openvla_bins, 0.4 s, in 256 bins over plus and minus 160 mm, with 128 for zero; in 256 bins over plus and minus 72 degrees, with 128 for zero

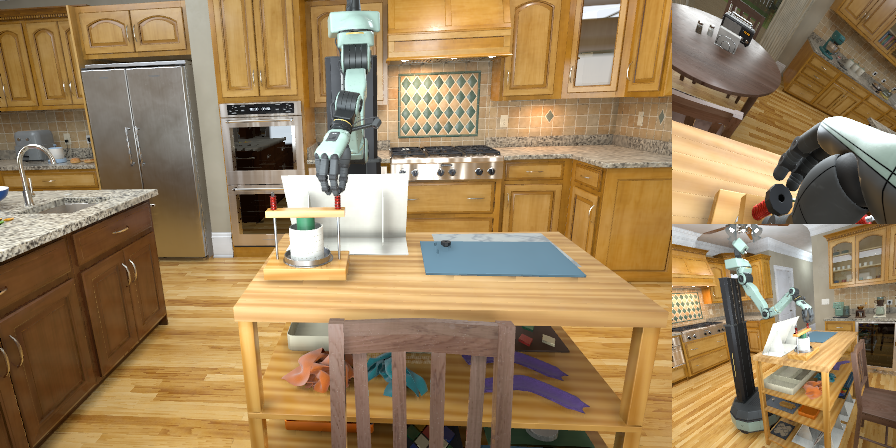R 3 -106 1257, 3 96 28, -47 25 -84, 41, tips 20 26 149, 31 87 150, 8 86 150, -14 48 74. Base. Camera 496, -3 -96 -27

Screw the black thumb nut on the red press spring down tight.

127 128 128 126 68 111 91 128 128 128 128 127 128 128 128 128 128 128 130 128 128 128
